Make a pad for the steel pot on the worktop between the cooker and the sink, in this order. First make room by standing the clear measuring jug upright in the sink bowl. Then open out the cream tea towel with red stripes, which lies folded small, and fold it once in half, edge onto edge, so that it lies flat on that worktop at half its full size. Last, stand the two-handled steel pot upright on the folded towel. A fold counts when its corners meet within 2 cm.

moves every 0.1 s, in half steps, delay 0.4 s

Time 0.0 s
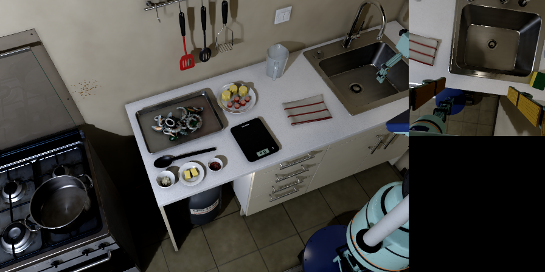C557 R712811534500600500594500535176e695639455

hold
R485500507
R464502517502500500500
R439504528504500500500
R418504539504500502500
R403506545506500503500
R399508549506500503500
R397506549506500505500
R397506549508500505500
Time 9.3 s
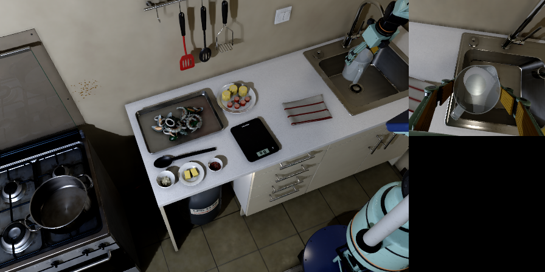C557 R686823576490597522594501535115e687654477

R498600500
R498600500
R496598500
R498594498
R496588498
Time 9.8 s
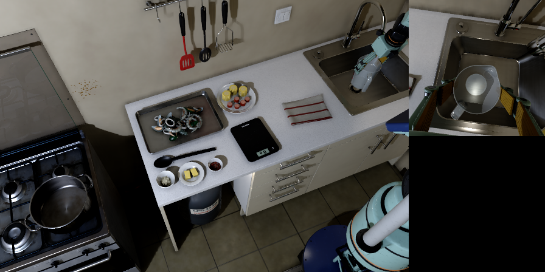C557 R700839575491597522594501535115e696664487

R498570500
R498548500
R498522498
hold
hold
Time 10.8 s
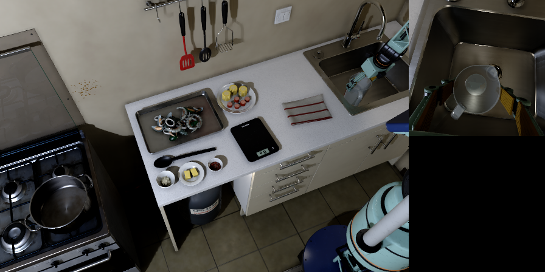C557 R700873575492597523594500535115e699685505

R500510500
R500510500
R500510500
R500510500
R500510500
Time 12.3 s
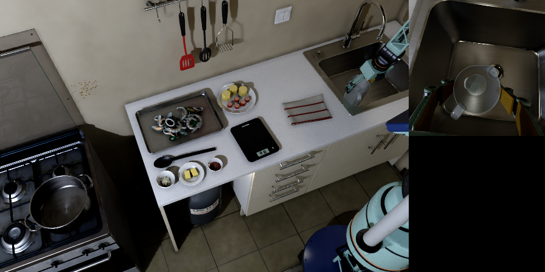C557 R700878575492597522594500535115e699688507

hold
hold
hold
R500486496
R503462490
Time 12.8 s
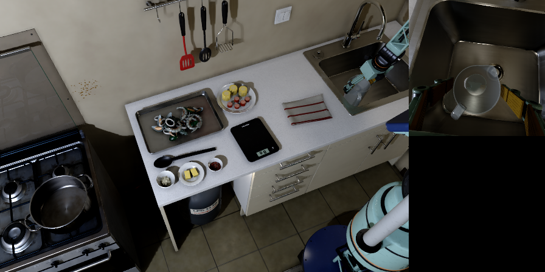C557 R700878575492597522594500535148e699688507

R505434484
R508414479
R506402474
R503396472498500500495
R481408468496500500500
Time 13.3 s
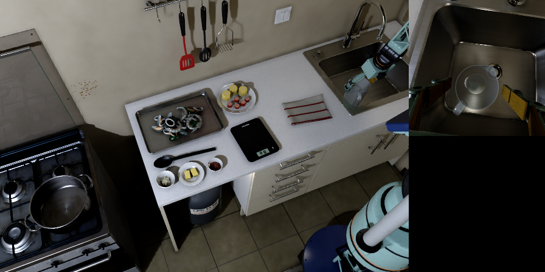C557 R700872574492597523594500535150e699685505

R452428459492504499488
R424454457490506499500
R406478455490506497493
R400490457488506497500
R396494456488504499494
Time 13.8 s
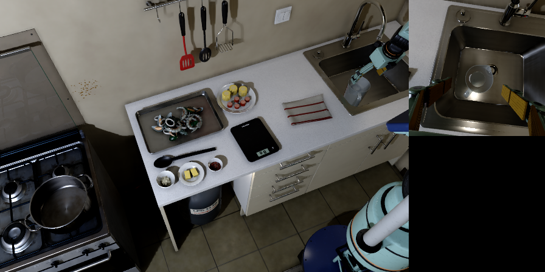C557 R698847566492597523594500534145e697665489

R397494458490504499500
R398494456490506499494
R398494456490506499500
R399494459490506501494
R397494458490506501500
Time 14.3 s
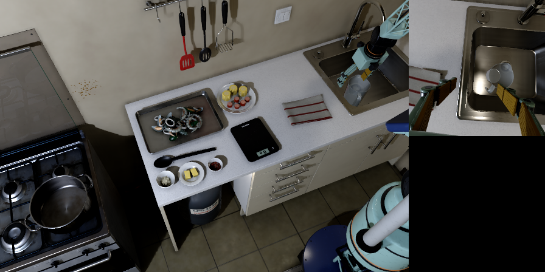C557 R673841555496599516596499529125e679657481

R398494456490506501494
R398494456490504501500
R398494456490504501496
R403494459490506501500
R413494464490506501500
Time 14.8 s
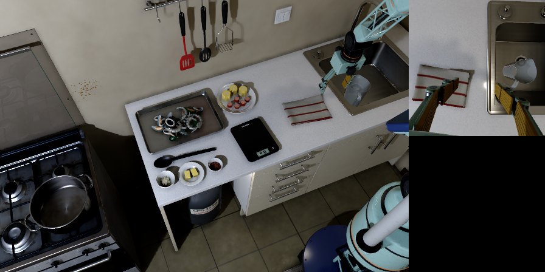C557 R646840543499600509597499522110e660654476

R432496474
R452498481494502503500
R473498487
R488500495496500504497
R498500500498500502500
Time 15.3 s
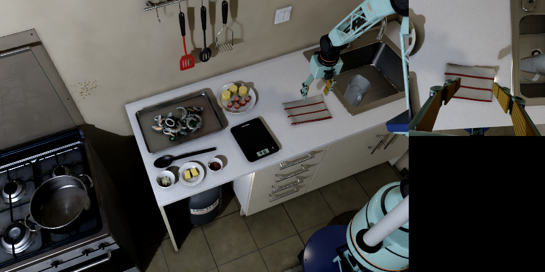C557 R621838532501600502598498517102e643654471

R500500502
hold
hold
R500504500
R501522494500498502500
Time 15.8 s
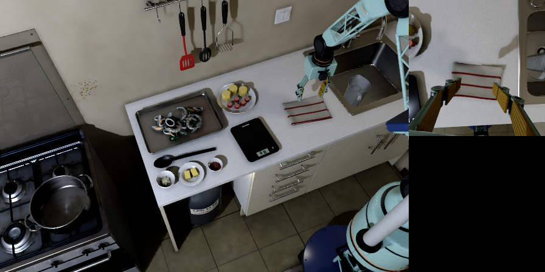C557 R616838530501600500599499517099e639654470

R503544488500496500500
R503560488500496500500
R501562490
R503552494
R500540496
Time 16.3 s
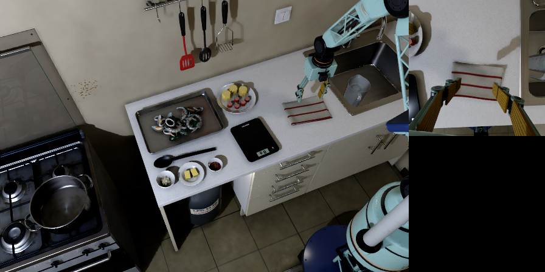C557 R616841530500600500598500518099e639655471

R500520500
R500506500
hold
hold
R500502500
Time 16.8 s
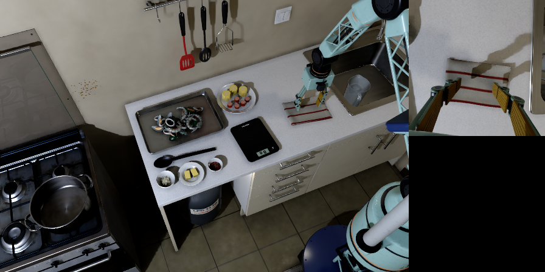C557 R617854528500600500598500519099e636663480

R500506500
R500510500
R500512500
R500510500
R500510500
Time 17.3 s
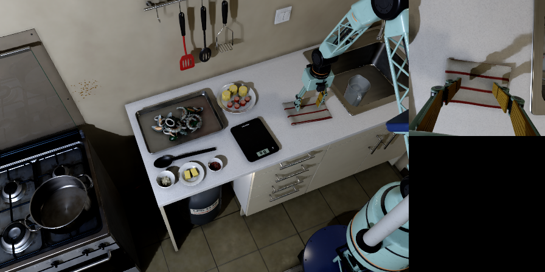C557 R617855528500600500598500519099e636664480

R500512500
R500512498
R500512498
R500512500
R500512500
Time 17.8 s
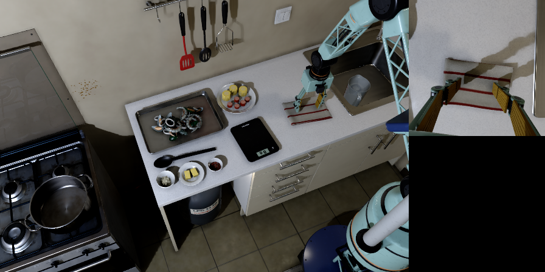C557 R617858528500600500598500519099e635666482

R500512500
R500500500
hold
R500502500
hold
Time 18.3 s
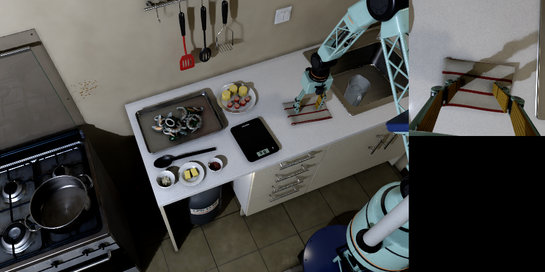C557 R617860528500600500598500519099e634667484

hold
hold
R500502502
R498502500500502500500
R491504489500516500500
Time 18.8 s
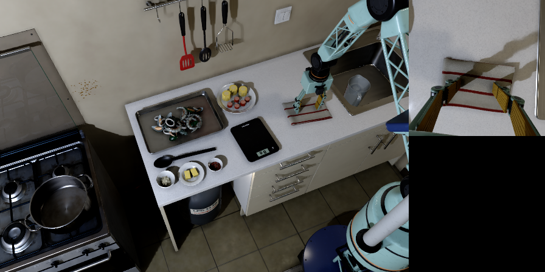C557 R617860528500600500598500519099e634667483

R484502478500534500500
R479502472500546500500
R477504470500550500500
R475502470500550500500
R475502470500550500500
R475504468498552500500
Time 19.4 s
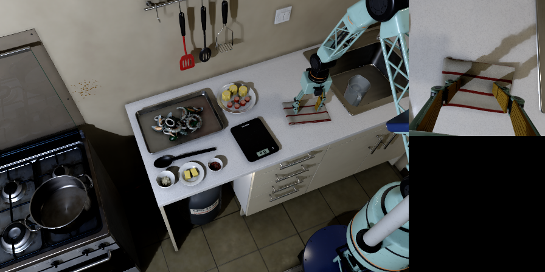C557 R615860526500600500600500507099e633667482

R475502468498552500500
R475502470500550500500
R477504470500550502500
R477502468498550502500
R475502468498550502500
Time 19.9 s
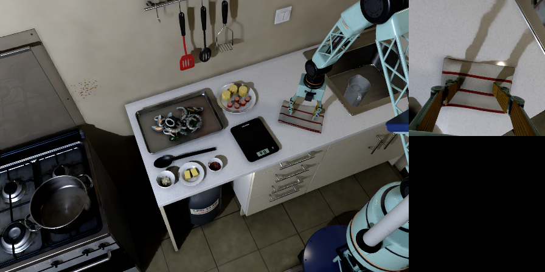C557 R609860518500600501592500461099e627666478

R475504468498552500500
R477502470498550500500
R480502474500542502500
R484502478500532502500
R491502489498518500500
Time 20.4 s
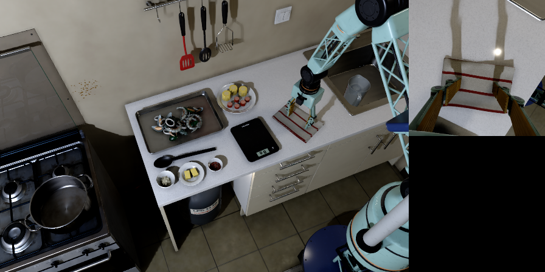C557 R602860510500600501564500423099e622664474

R496500496498506500500
R500478496
R501456488500500502490
R506448456500500500483
R511456427500500500468
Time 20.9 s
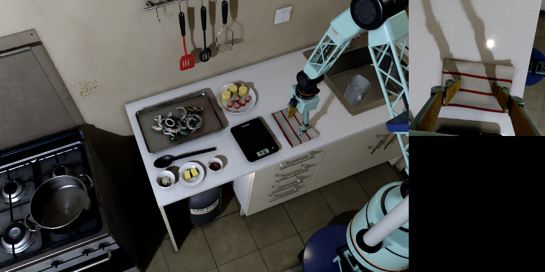C557 R598860504501600500535500406099e617664471

R512466413
R514472415498500500485
R510480433
R506486454
R504494476
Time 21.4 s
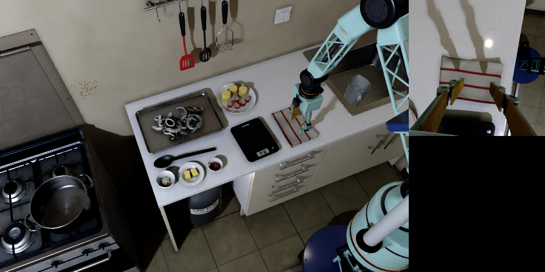C557 R599850495500600501535501406075e621655461

hold
hold
R500500500
R500504500498500500474
R500522504
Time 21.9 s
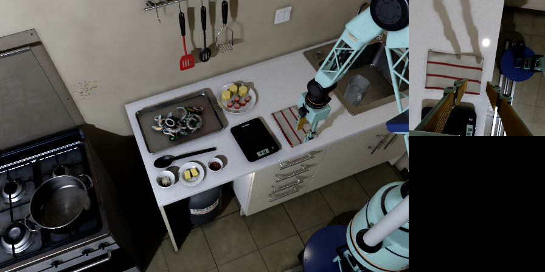C557 R601845480500600502535502406060e621648451

R499542508
R499548506
R502542502
R502536500
R500534500
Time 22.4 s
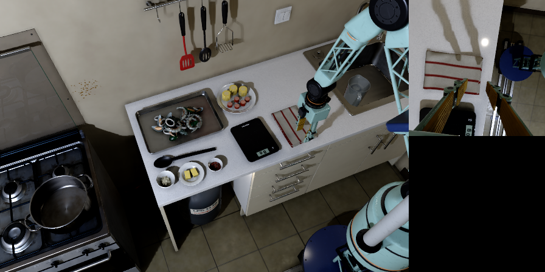C557 R601847480500600500535500406059e621649453

R500522500
hold
hold
hold
hold
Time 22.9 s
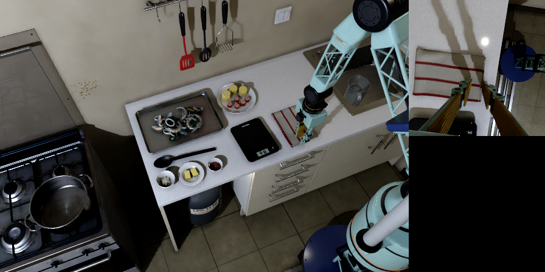C557 R601858481500600499535499406034e615658462

R500502500500500500490
R500502500500500500490
R500502500500500500490
R500502500500500500490
R500500500500500500490
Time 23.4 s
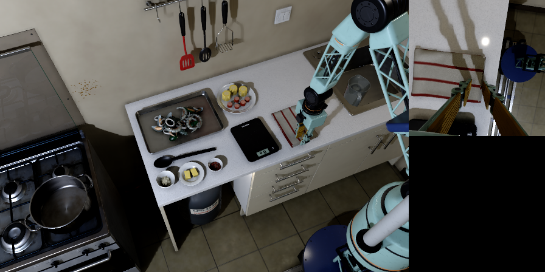C557 R601859481500600500535500406034e614659463

R500500498500500500490
R500502500500500500493
R500500500500500500494
hold
hold
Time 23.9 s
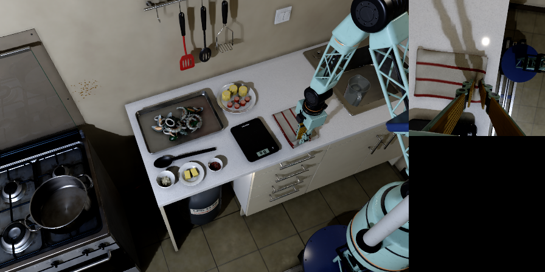C557 R601859481500600500535500406014e614659463

hold
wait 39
R500494502
R497476508
R495460514
R495452516
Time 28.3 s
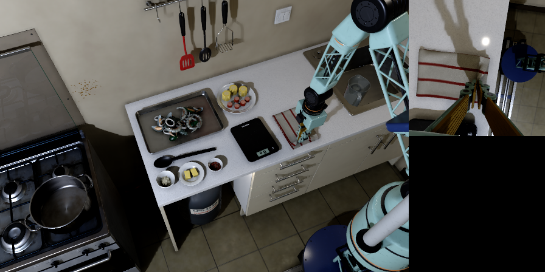C557 R601859481500600500535500406003e614659462

R497462514
R497480508
hold
hold
hold
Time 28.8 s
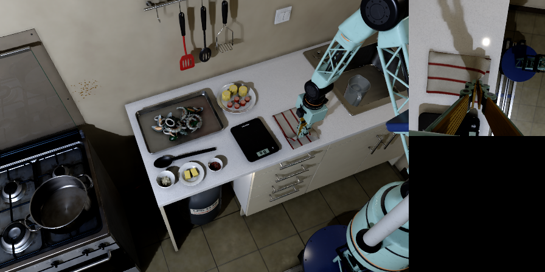C557 R600851483500600500535501406003e618653458

hold
hold
hold
R495480514
R489460531
R481442552
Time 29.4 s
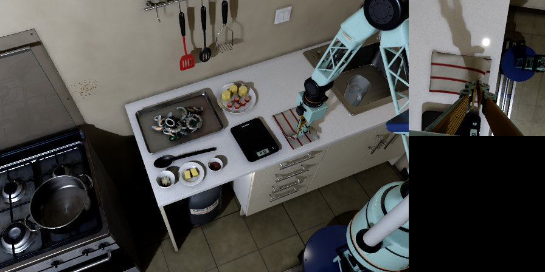C557 R600849484500600500535500406003e620652456

R476438568
R470438582
R467442591
R463454601
R462462603
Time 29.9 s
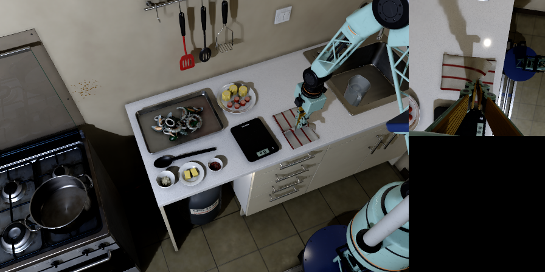C557 R597840492499600500535500406003e623648453

R462476605
R462490607
R462510607
R462526607
R462542603504500500500
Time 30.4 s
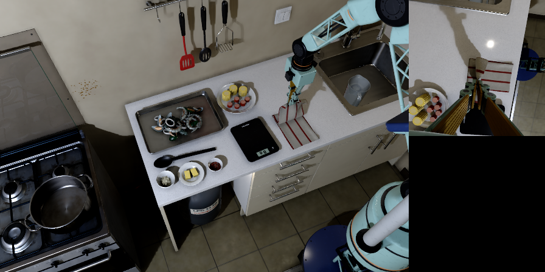C557 R588827517500600499535499406003e627648456

R463552597
R468556583
R473558572
R478564562
R481568554
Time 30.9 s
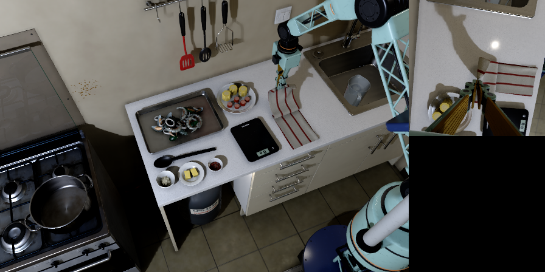C557 R578832545501600498535497406003e621663472

R484564545
R487554537
R489544531
R489540527
R490534525
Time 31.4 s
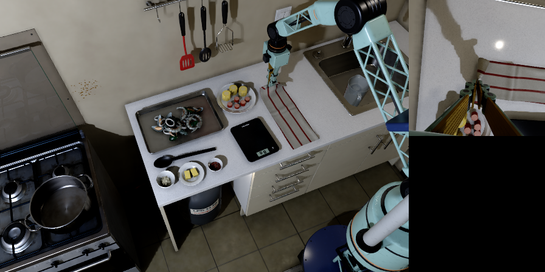C557 R572848562501600498535498406003e614682487

R492530519504500502517
R495516514
R497504506
R492504519502500500500
R487504537
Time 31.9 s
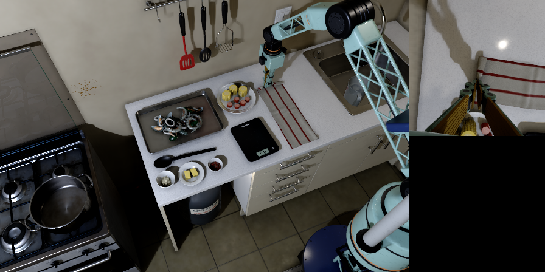C557 R569858570501600499535499406003e611693494

R481502548
R482490545
R490462525502498500500
R498440500502494500504
R510444453502476502500
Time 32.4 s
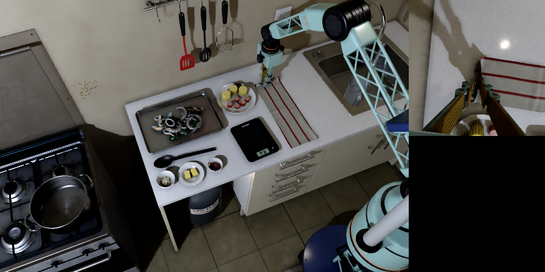C557 R567859576500600500535500406020e610697497

R520472411500456502503
R526490392500448500500
R526488388500448498504
R526490388498450498500
R526492388496450498504
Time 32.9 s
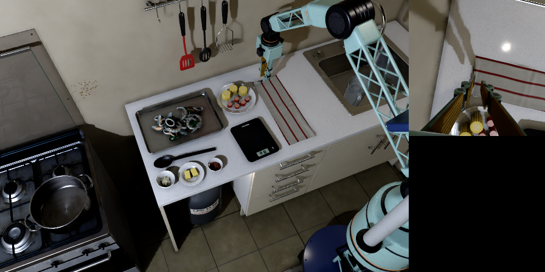C557 R566849574500600500546500411027e611693495

R526492390494448497500
R526494390494448497503
R526492390494450497500
R526492388494450497504
R526492388494448497500
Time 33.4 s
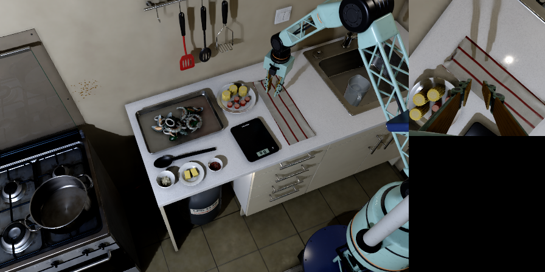C557 R572847548499600503579502439035e614673479

R528492390496448498504
R526492390496450498500
R526494390494450495500
R523494400494454495500
R520494411494460497504
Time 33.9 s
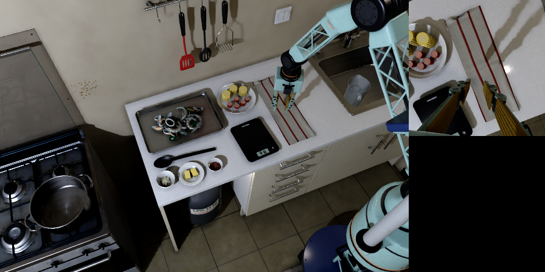C557 R580844515499600502599501487045e616660465

R516496433494470497500
R512498457496480500500
R506500478496490500500
hold
hold
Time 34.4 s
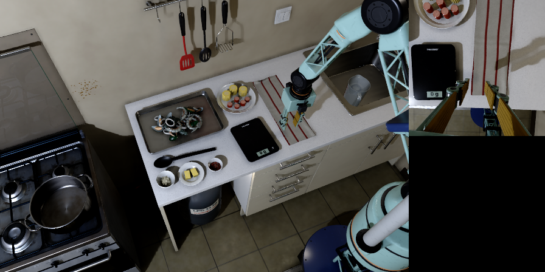C557 R586843489500600502596500529050e616650452

hold
R498522502498500500485
R494544503498500500476
R491552505
R496544502
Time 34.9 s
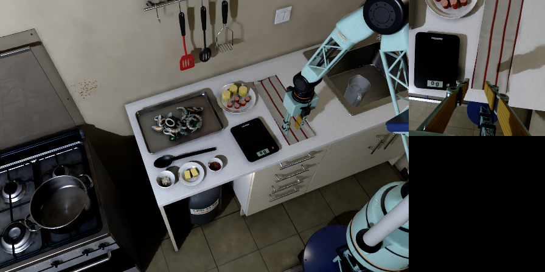C557 R587842485500600501594500535050e616649449

R498538502502500500500
R498538502
R498534500
R500528500
R500518500
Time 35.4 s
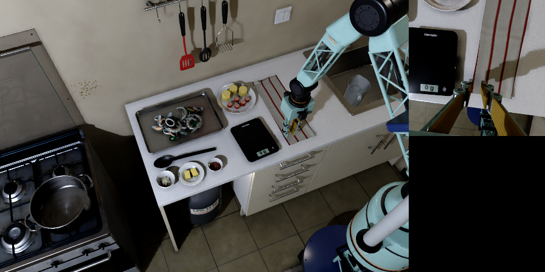C557 R586853486500600499594500535026e611656456

hold
hold
R500504500500500500490
R500504500500500502490
R500504500500500502490
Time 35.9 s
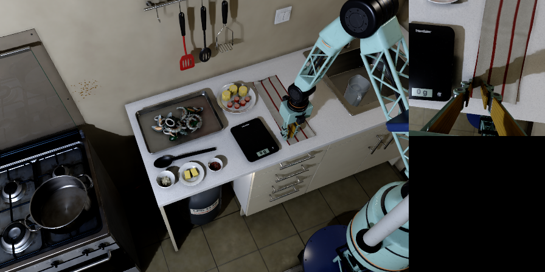C557 R586860486500600500594500535026e607662460

hold
R500502500500500500492
R500502500500500500492
hold
R500500498500500500495
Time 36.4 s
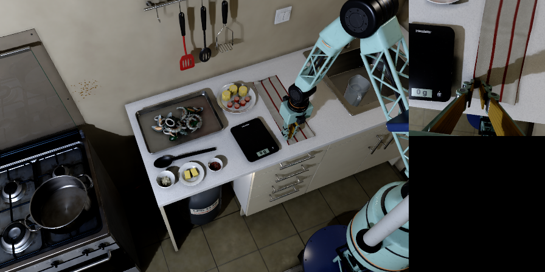C557 R586860486500600500594500535016e607662461

hold
hold
R500498500
R504488502
R508474505
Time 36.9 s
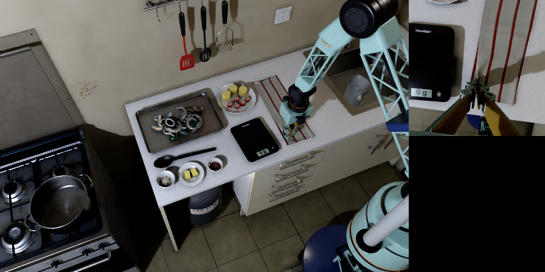C557 R586860486500600500594500535002e607662461

R512464505
R512466503
R508480503
hold
hold
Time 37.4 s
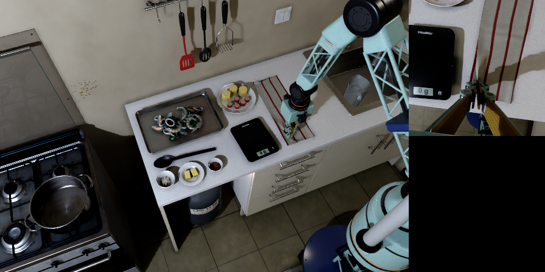C557 R587856486500600500594500535002e608660459

hold
R516478505
R535458511
R560440520
R578440527
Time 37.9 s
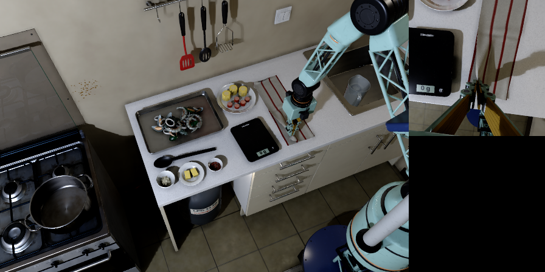C557 R588853487500600500594500535002e612656457

R593444535
R603456538
R611476540
R613496539
R609522538
